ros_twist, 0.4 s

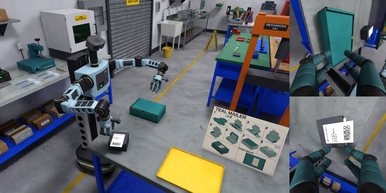R 426 -480 164, -3 24 -97, 13 -96 -24, 34, tips 19 -25 131, 19 25 131, -19 25 132, -19 -25 131. L 540 119 172, -16 -65 -74, -18 -72 67, 30, tips 19 23 131, 19 -23 131, -19 -23 131, -19 24 132. Base. Camera 913 -1255 950, -27 82 -51, 94 33 2

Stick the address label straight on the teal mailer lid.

right_twist: {linear: {x: -0.001, y: 0.000, z: 0.000}, angular: {x: 0.00, y: 0.00, z: 0.00}}
right_gripper: {position: 0.034}
right_thumb: {thumb_x: 0.000, thumb_y: 0.000, thumb_z: 0.000}
right_index: {index_x: 0.000, index_y: 0.000, index_z: 0.000}
right_middle: {middle_x: 0.000, middle_y: 0.000, middle_z: 0.000}
right_ring: {ring_x: 0.000, ring_y: 0.000, ring_z: 0.000}
left_twist: {linear: {x: -0.001, y: 0.000, z: 0.000}, angular: {x: 0.00, y: 0.00, z: 0.00}}
left_gripper: {position: 0.030}
left_thumb: {thumb_x: 0.000, thumb_y: 0.000, thumb_z: 0.000}
left_index: {index_x: 0.000, index_y: 0.000, index_z: 0.000}
left_middle: {middle_x: 0.000, middle_y: 0.000, middle_z: 0.000}
left_ring: {ring_x: 0.000, ring_y: 0.000, ring_z: 0.000}
cmd_vel: {linear: {x: 0.008, y: -0.133}, angular: {z: 0.257}}
